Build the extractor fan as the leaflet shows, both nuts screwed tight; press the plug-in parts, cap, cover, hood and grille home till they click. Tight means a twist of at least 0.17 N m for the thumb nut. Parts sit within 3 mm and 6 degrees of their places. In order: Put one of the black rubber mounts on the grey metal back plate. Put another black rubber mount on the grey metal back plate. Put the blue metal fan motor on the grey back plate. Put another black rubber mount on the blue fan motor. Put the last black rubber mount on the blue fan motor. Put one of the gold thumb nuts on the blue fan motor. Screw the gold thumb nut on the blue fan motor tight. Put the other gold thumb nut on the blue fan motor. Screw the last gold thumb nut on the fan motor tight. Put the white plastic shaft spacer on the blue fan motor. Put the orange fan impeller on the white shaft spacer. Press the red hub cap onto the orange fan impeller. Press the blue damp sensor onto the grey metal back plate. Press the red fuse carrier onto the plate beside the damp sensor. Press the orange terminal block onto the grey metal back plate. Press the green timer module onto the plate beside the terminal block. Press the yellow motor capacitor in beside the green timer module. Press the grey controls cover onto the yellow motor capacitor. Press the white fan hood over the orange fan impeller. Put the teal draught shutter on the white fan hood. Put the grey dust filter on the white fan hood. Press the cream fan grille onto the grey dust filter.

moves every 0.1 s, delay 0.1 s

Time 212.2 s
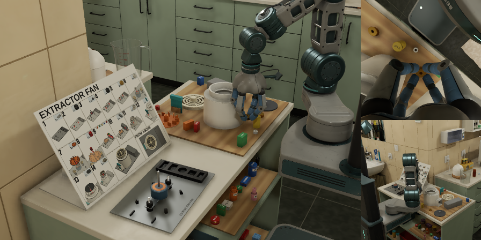C528 R555672585500600500439500421019t500482656i518500657m500519657r481500657e614569599

R489475483
R488476482500501500500
R481485476500504500500
R474494469499507500500
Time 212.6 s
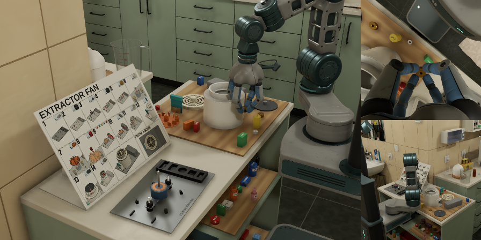C528 R550661578500600500438500422019t500482656i518500657m500519657r481500657e614569599

R470499466499508500500
R471499466500508500500
R471498466500508500500
R470498465500508500500e467507481
